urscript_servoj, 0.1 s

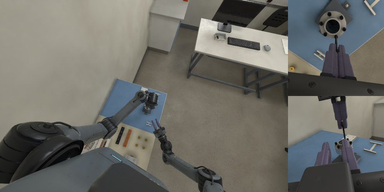R joints 21 25 -117 64 68 18 55, 309 -20 181, 61 79 0, 79 -61 0, 24. L joints 7 -3 -15 84 -59 -92 -63, 404 66 186, 0 0 -100, 69 -73 1, 4. Torso joints 727. Base. Camera 207 25 1013, 29 16 -94, 47 -88 0
servoj([0.3688, 0.4313, -2.0503, 1.1243, 1.1892, 0.3164, 0.9640]) # right
rq_move(191) # right
servoj([0.1142, -0.0608, -0.2619, 1.4637, -1.0217, -1.6000, -1.0966]) # left
rq_move(243) # left
set_torso([0.727])
set_base([0.000, 0.000, 0.0000])

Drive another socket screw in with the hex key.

servoj([0.1666, -0.0645, -0.2505, 1.3981, -1.2410, -1.5950, -1.3577]) # left
rq_move(255) # left
set_base([0.000, 0.000, -0.0005])
